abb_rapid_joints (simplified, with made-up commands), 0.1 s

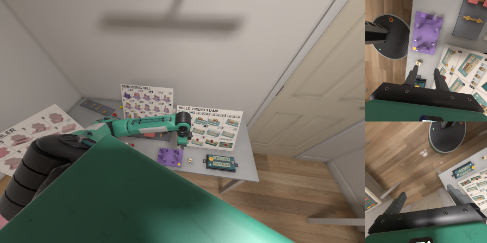R joints 47 77 -24 126 -83 114 -134, 406 -412 494, 0 0 -100, 0 100 0, 110. L joints 30 44 -55 123 50 -100 -6, 418 196 189, 0 0 -100, 93 38 0, 42. Torso joints 842. Base. Head 29 52. Camera 121 35 827, 54 30 -78, 48 -88 0
T_ROB_R: MoveAbsJ [47.3,77.2,-24.2,126.5,-82.7,114.0,-134.3], v10, fine, tool0;
T_ROB_R: g_MoveTo 110.0;
T_ROB_L: MoveAbsJ [30.0,43.7,-54.8,122.8,49.9,-99.8,-5.5], v10, fine, tool0;
T_ROB_L: g_MoveTo 42.2;
Set_torso [842.3];
Set_base [0.0,0.0,0.0];
Set_head [28.7,51.6];

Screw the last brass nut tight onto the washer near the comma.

T_ROB_R: MoveAbsJ [47.3,77.2,-24.3,126.5,-82.7,114.1,-134.3], v10, fine, tool0;
T_ROB_L: MoveAbsJ [27.4,51.6,-52.0,125.4,52.8,-95.9,-9.1], v400, fine, tool0;
Set_base [-0.1,-0.2,0.0];
